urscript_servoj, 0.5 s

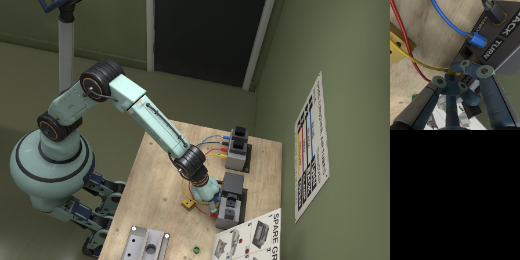R joints 24 20 91 19 36 -30, 563 -216 52, 42 -5 -90, 90 -9 43, 19, tips 0 28 100, 10 -6 141, -11 -5 141. Torso joints 177. Camera 454 -812 1137, 1 65 -76, 99 10 10
servoj([0.4188, 0.3544, 1.5914, 0.3398, 0.6221, -0.5277])
rq_move(221)
set_thumb([0.000, 0.028, 0.100])
set_index([0.010, -0.006, 0.141])
set_middle([-0.011, -0.005, 0.141])
set_torso([0.177])

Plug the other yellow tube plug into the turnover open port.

servoj([0.4211, 0.3434, 1.6111, 0.3511, 0.6081, -0.5411])
rq_move(250)
set_index([-0.007, -0.002, 0.133])
set_middle([0.006, -0.001, 0.133])
